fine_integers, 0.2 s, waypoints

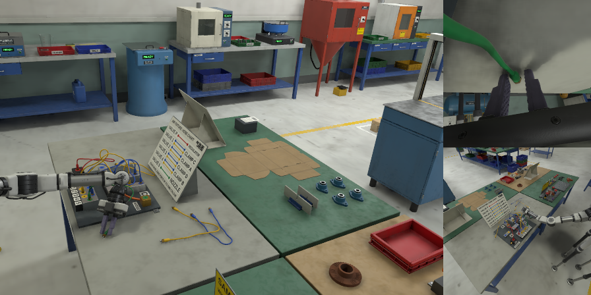R 760 130 16, -38 -56 -73, 83 -56 0, 22. Base. Camera 691 -1183 1003, 35 83 -43, 93 -36 5
75992,13000,1591,23346,12422,-9207,2156,0,0,0

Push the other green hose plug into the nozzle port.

76049,12882,1421,23372,12320,-9263,0,45,-1,-1
